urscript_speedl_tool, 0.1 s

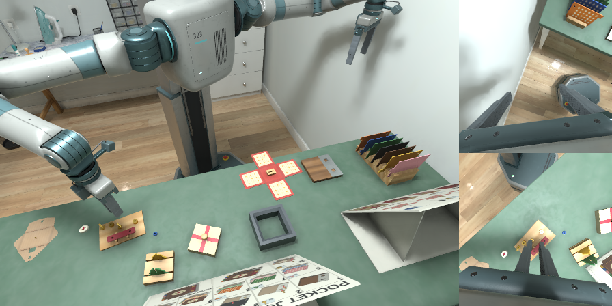R -371 605 363, 0 100 1, 83 0 -56, 18. L 541 463 1020, 0 100 0, -72 0 -70, 128. Base. Camera 707, -3 72 70, 100 4 0

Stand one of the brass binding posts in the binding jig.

speedl(in_tool([-0.016, -0.004, 0.058, 0.00, 0.00, 0.00]), a=5) # right
rq_move(219) # right
speedl(in_tool([0.000, 0.000, 0.000, 0.00, 0.00, 0.00]), a=5) # left
rq_move(0) # left
set_base([0.000, 0.000, 0.00])
